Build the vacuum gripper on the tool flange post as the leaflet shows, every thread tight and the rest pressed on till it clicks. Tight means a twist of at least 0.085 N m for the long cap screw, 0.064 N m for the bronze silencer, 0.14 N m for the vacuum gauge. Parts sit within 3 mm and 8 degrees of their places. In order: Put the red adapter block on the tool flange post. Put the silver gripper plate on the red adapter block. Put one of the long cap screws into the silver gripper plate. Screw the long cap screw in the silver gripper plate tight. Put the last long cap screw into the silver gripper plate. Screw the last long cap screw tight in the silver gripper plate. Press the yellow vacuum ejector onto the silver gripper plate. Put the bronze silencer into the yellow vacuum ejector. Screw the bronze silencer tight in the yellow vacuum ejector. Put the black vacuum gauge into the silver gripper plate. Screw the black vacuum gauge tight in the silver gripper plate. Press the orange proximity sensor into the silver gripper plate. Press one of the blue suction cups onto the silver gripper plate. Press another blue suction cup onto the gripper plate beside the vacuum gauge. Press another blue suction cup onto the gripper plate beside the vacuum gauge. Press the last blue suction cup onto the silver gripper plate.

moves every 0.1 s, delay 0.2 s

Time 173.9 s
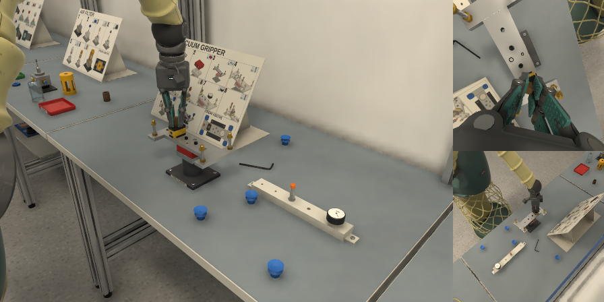C528 R466604487500600500400500499011e441452416

R500501500500500500540
R500501500500500500540
R500501500500500500540
R499500500500499500531
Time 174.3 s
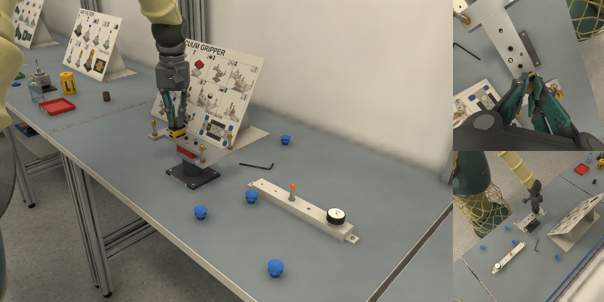C528 R466604487500600500400500501016e440452417

hold
hold
R500500500500499500500
R500500500500495500500
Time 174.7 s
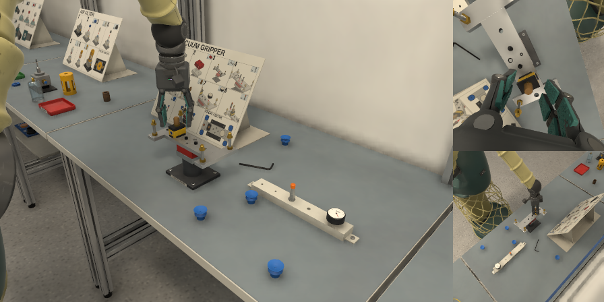C528 R466604487500600500400500500056e440452417

R500500500500489500500
R500501500500479500500
R500502500500471500500
R500502500500465500500e527501495
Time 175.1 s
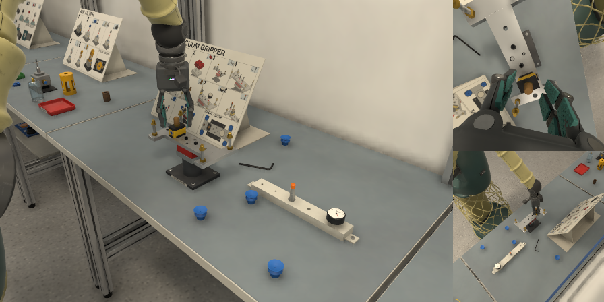C528 R466604487500600500401500487056e442452416

R500503500500464500500
R500506500500472500500e524505498
R499509500500481500500e517507501
R499509500500491500500e508506503
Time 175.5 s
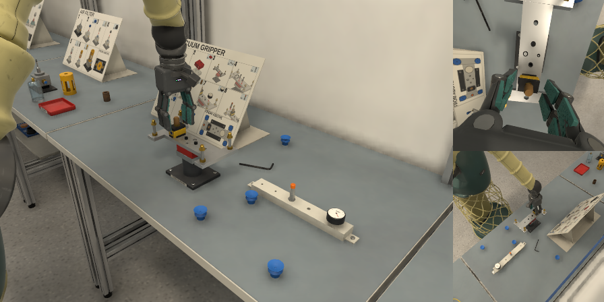C528 R466605487500600500420500440056e452453414

R499507500500498500500e502504504
R500504500e500502503
Re500501501
hold
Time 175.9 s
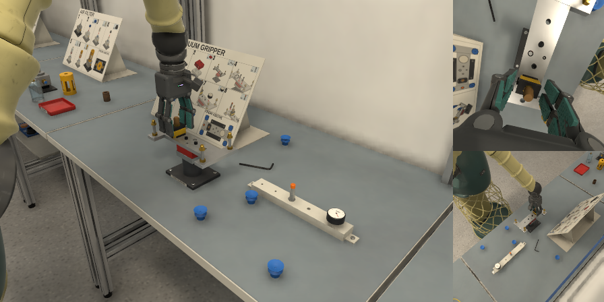C528 R466609487500600500428500431056e457455415

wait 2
R499500500500500500460
R499500500500500500460
R500500500500500500460
R500500500500500500460
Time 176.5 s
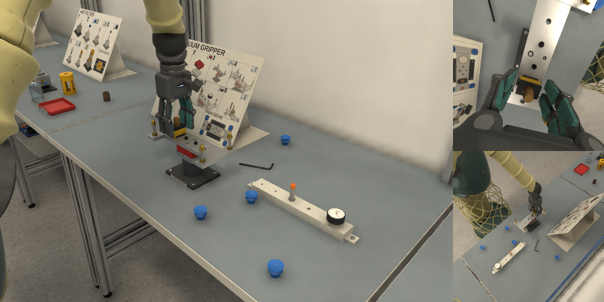C528 R466609487500600500428500431056e457455416

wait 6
R501501500
R501501499
hold
hold
R501499499
R501498499
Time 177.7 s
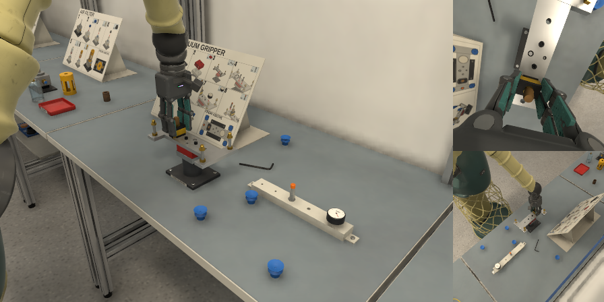C528 R466609487500600500428500431039e457455416

R500496500
R500495500
hold
hold
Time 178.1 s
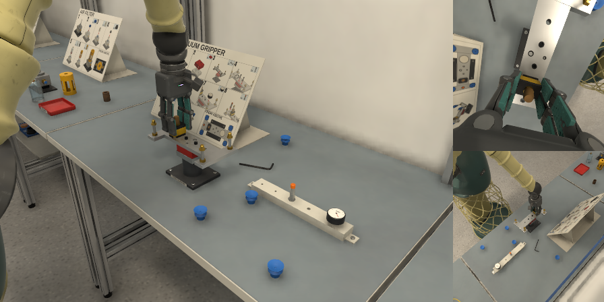C528 R466608487500600500428500431039e457455415

R500501500
R500502500
R500504500
R500505499
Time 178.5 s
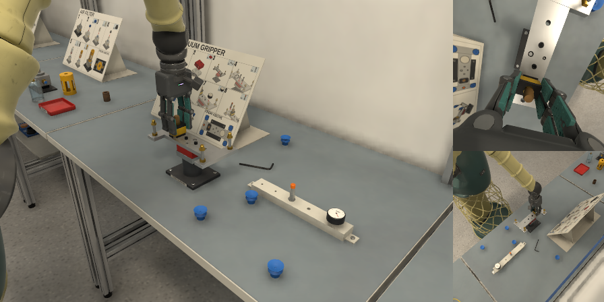C528 R466608487500600500428500431039e457455415

R501506500
R501504500
R500505500
hold
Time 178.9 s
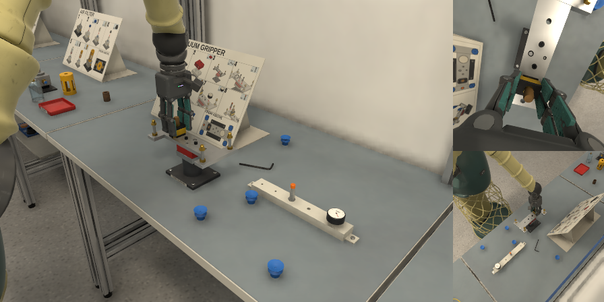C528 R466609488500600500428500431039e457455416

R501504500
R501502499
hold
hold
R501501500
R501499499
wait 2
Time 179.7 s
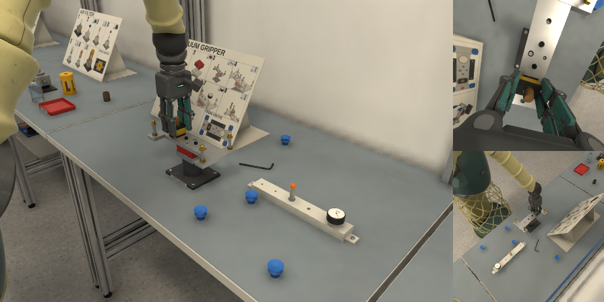C528 R466609488500600500428500431039e457455416

R501499499500500500518
hold
hold
hold
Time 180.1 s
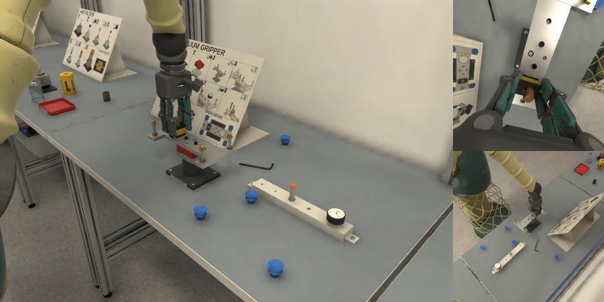C528 R466609487500600500428500431040e457455416

R499498500
R499494500
R500488500e500494493
R500482499e500491489
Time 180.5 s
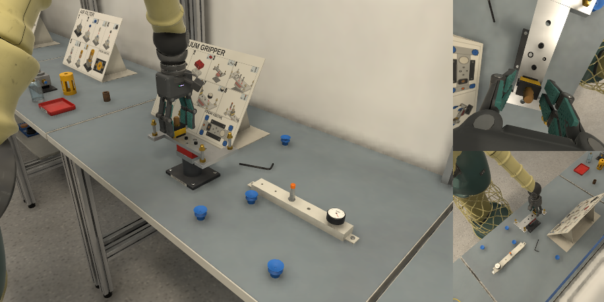C528 R466609487500600500428500431057e457455415

R502478498500499500500e501489486
R505475496500496500500e504488483
R513478490499491500500e513489479
R525487481499485500500e527493476
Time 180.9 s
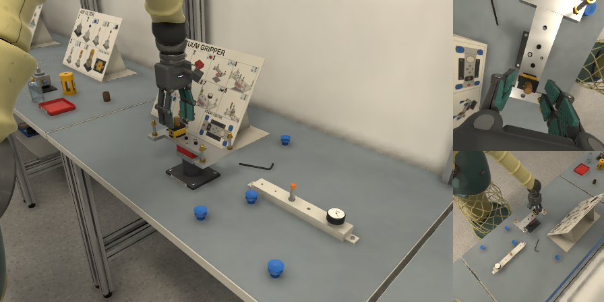C528 R467601487500600500428500430057e457451410

R537494474500477500500e541497471
R545499470500470500500e552501467
R547502468500464500500e557506463
R547504466500460500500e559510459
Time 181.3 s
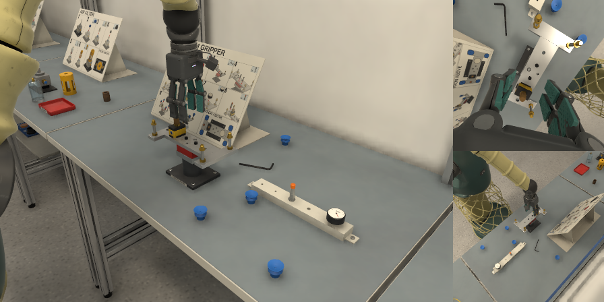C528 R477595479500600500447500415057e468447399

R547505465500457499500e559515455
R546506465499454499500
R545506466499453500500
R544506467500453500500e552527448
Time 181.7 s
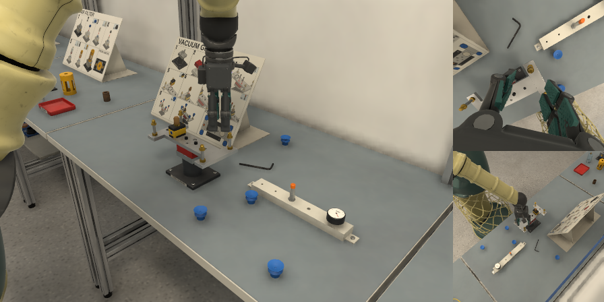C528 R498596464500600501505501400057e495452380

R544506467500453499500e548530446
R544507467500453499500e543532447
R545509467499453499500e539535448
R546511466499454499500
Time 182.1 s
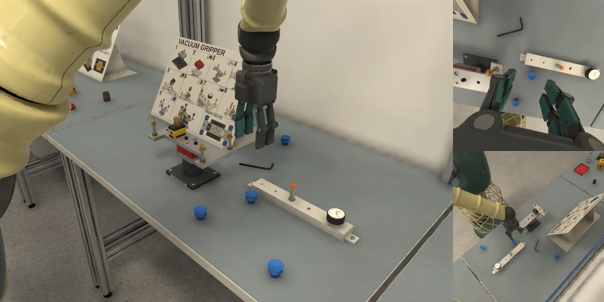C528 R518599449499600501570501429057e518464357

R545513467500457499500
R543514468500461499500e523536455
R539514471499466499500
R534516475499471499500
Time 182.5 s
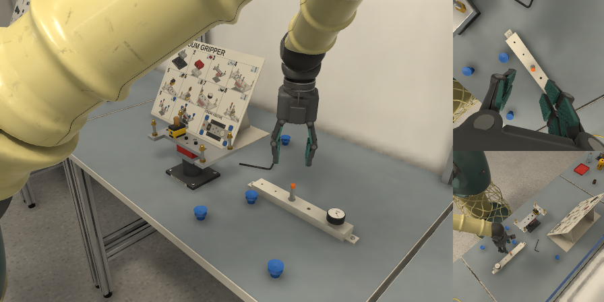C528 R539604434499600501600501491057e534480334

R528517479500477499500
R524518483500482499500e509522482
R518518487499487500500e508520490
R510519492499492500500
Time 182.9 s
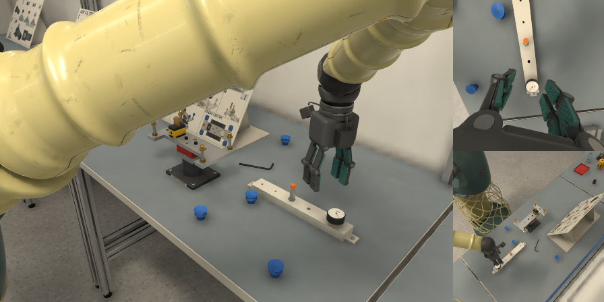C528 R554611423500600501593500536057e540493319

R505515497500496499500
R501509500500498499500
R499504500
hold
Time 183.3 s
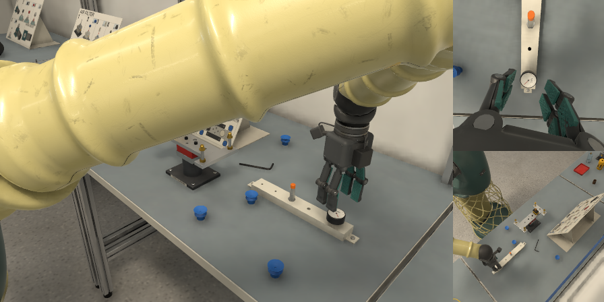C528 R560619419499600500587500549057e543500317

R499501500
R499500500
hold
hold
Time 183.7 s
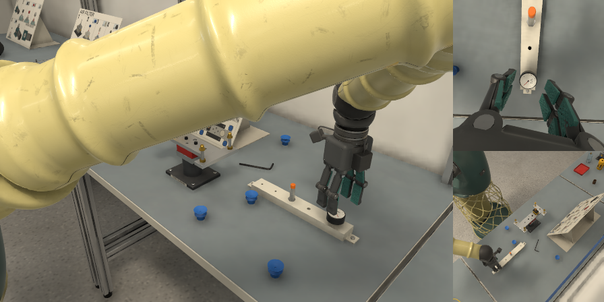C528 R560621419500600500587500550057e543500318

hold
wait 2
R499499501
hold
hold
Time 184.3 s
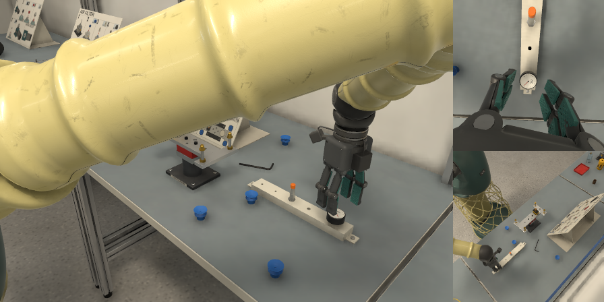C528 R560621419500600500587500550057e543500318

hold
R499502500500500500505
R499507500
R499513500
R499517499
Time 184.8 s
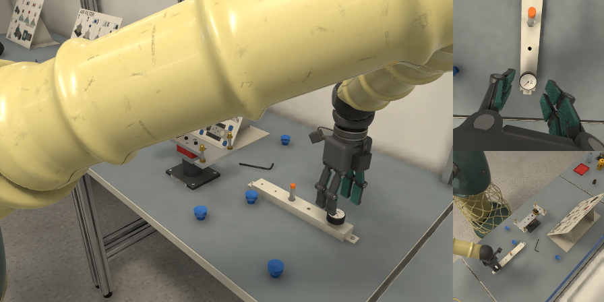C528 R560622419500600500587500550062e543500318

R499516499e504508504
R499513500
R499508500
R499504501500500500503
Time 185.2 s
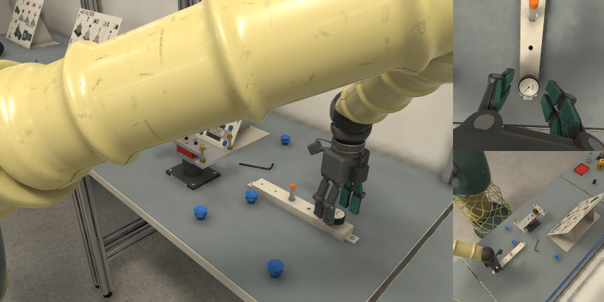C528 R560629418500600500587501550062e545502321

R499501501500500500503
R499500501500500500497
hold
hold
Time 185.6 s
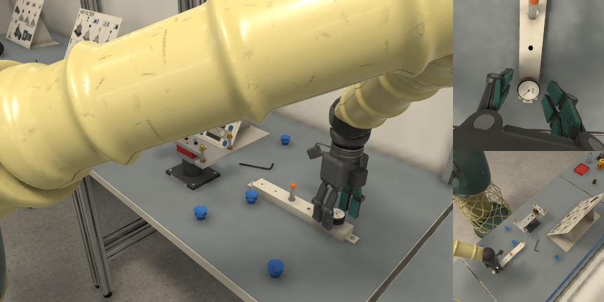C528 R560631419500600500587501550062e545503322

hold
R499499500500500499460
R499499500500500499460
R499499500500500500460
R499500500500500500490
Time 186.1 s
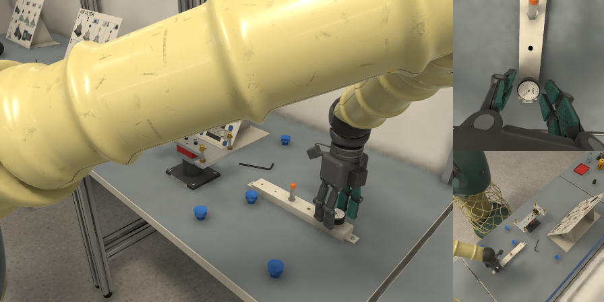C528 R560631419500600500587500550048e545503322

R499497500500500500490
R499493500500500500490
R499487501500498500500
R497480502500494500500
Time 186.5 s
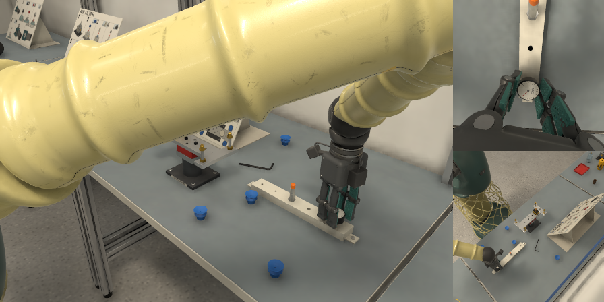C528 R560630419500600500587500550037e545503322

R491474505500487500500e497495490
R484470510500480500500e496493494
R476468516500473500500e496491501
R468469522499465500500e497490508
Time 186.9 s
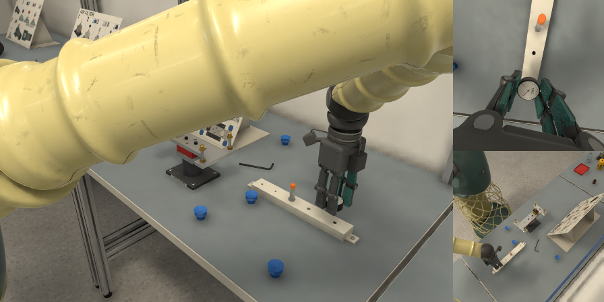C528 R557621420500600500578500562037e544500319

R462472525500458500500e497490514
R459476526500454501500e497491517
R459478526500452501500e498493520
R459481527500452501500e498494522
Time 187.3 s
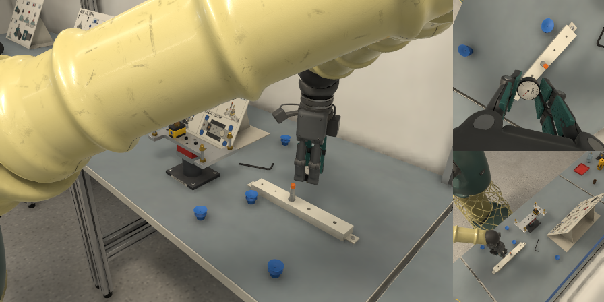C528 R542608430501600500532500595037e542496322

R460484527500452501500e498495524
R459487526500451501500e498496527
R459488526501451501500e498497528
R458490527501451500500e497498530
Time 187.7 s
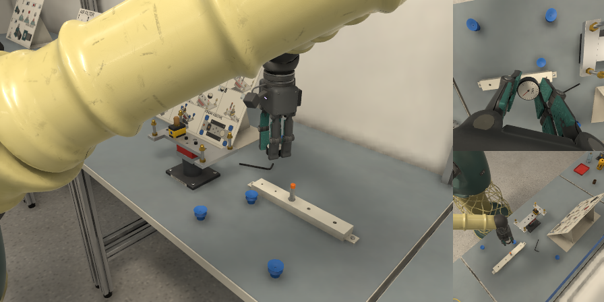C528 R525600442500600499459501591037e541492332

R457492527500453500500e497499532
R457495527500455501500
R458499527500459501500
R461503526501465501500
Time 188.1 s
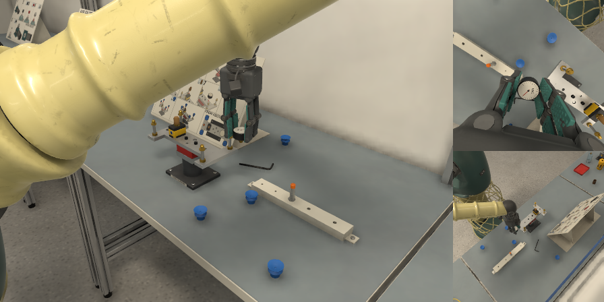C528 R506595454501600499408501539037e539491346

R467508523501472501500
R474514518500478501500e497508529
R482517513500484501500e499511523
R490519507501490500500e501510515
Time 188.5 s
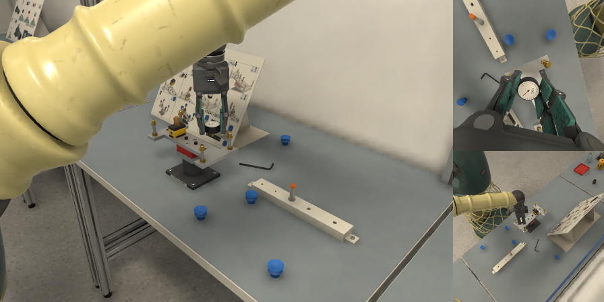C528 R490598464500600500401500490037e535490363

R496517502501495500500
R499511500
R500506500
hold
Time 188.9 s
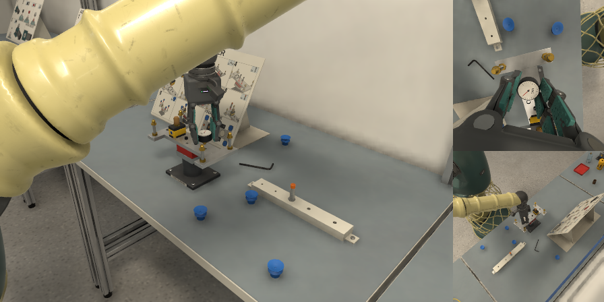C528 R486605467500600500403500476037e535494371

R500500500
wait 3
R500501500
R500502500
R499503500
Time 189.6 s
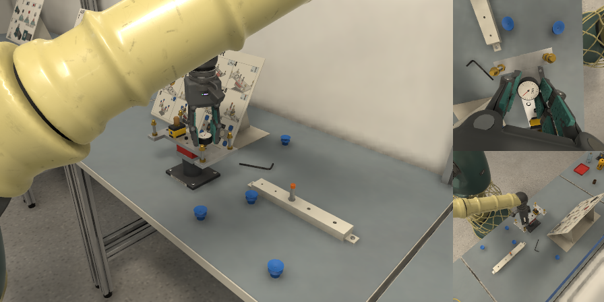C528 R486606467500600500403500476037e535495371

R499504500
R500504500
R500503500
R499502500
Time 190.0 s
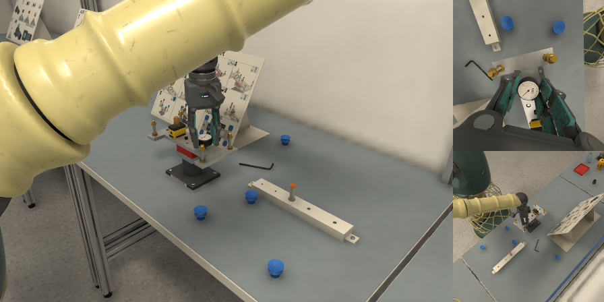C528 R486608467500600500403500476037e536495372

hold
hold
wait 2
R499501500500508500500
R499500500500518500500
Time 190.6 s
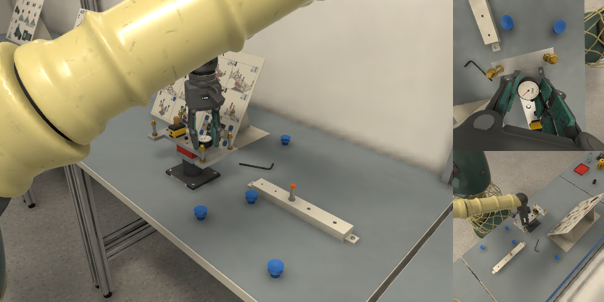C528 R486609467500600500403500476037e536495372

R499500500500532500500e495493502
R499501500500544500500
R499501500500550500500e490486505
R499501500500552500500
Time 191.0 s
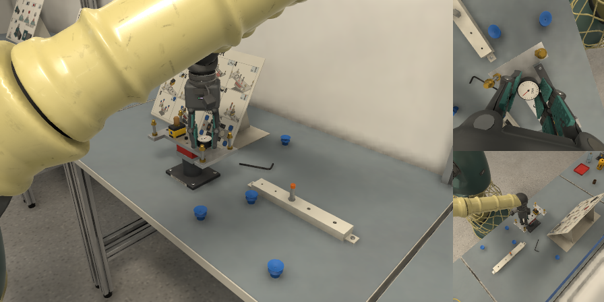C528 R486609467500600500401500513037e534493373

R499501500500552500500e488483506
R499501500500552500500
R499500500500552500500
R499500500500552500500e484481508
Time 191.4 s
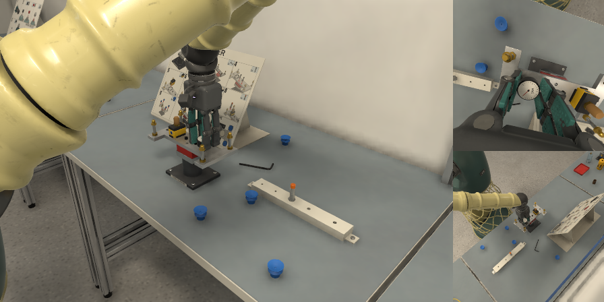C528 R486609467500600500440500580037e529486375

R499500500500553500500
R500500500500554500500
R500500500500555500500e476478511
R500501500500555500500
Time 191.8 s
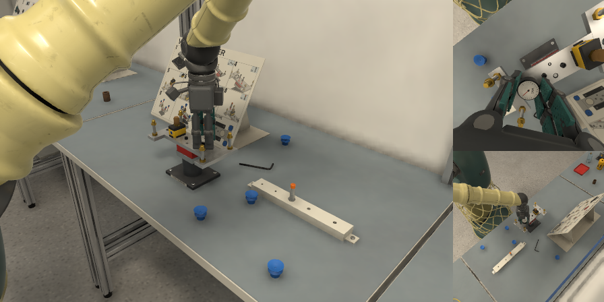C528 R486609467500600500517500599037e521477379

R500501500500555500500
R500501500499555500500e467477517
R500501500499555499500
R500500500499555500500e463480518
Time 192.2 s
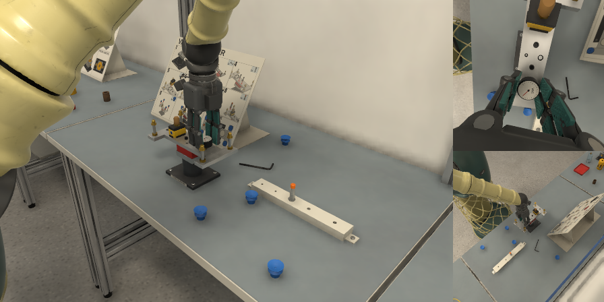C528 R486609467499600501586500552037e510466384

R500500500499554500500
R500500500499554500500e462484519
R500501500499555500500
R500501500499555500500
